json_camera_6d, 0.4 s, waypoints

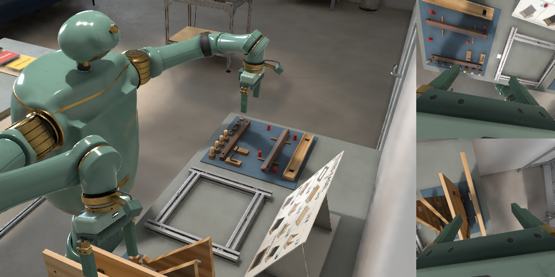R -179 241 826, 11 97 24, -42 26 -87, 110. L 145 -129 1503, -2 83 56, -43 50 -75, 110. Base. Camera 1037, 2 -82 -56
{"right": {"position": [-0.179, 0.241, 0.826], "rotation": [0.900, 0.006, -0.436, -0.422, 0.261, -0.868], "gripper": 0.110}, "left": {"position": [0.145, -0.129, 1.503], "rotation": [0.904, 0.259, -0.339, -0.426, 0.502, -0.753], "gripper": 0.110}, "base": [0.000, 0.000, 0.000]}

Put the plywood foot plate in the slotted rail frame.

{"right": {"position": [-0.182, 0.257, 0.842], "rotation": [0.907, 0.131, -0.401, -0.419, 0.380, -0.824], "gripper": 0.045}, "left": {"position": [0.145, -0.129, 1.503], "rotation": [0.904, 0.259, -0.339, -0.426, 0.502, -0.752], "gripper": 0.110}, "base": [0.000, 0.000, 0.000]}
